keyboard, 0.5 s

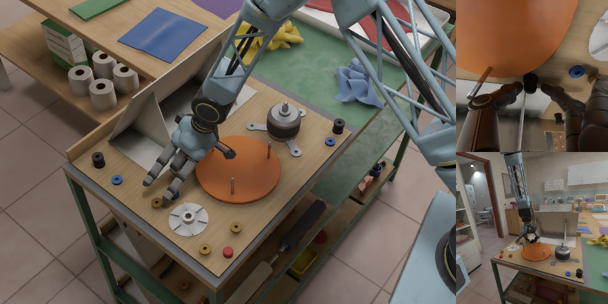R -110 1058 863, -29 94 17, -54 -2 -84, 35, tips 0 -30 176, 30 122 160, 0 28 178, -30 122 160. Camera 1102, 0 77 64, 100 0 0

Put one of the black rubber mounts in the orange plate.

> f9 x1 thumb 0 2 0 middle 0 -2 0
